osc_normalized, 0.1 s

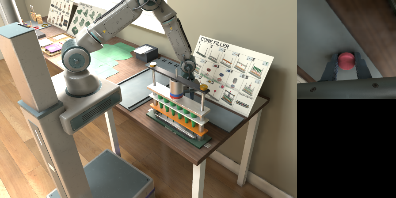R 445 -307 26, 0 0 -100, -78 62 0, 30. Base. Camera -470 -913 832, 59 57 -58, 66 -75 -7

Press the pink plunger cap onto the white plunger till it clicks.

[0.000, 0.000, 0.050, 0.000, 0.000, 0.000, 1.00, 0.000, 0.000, 0.000]
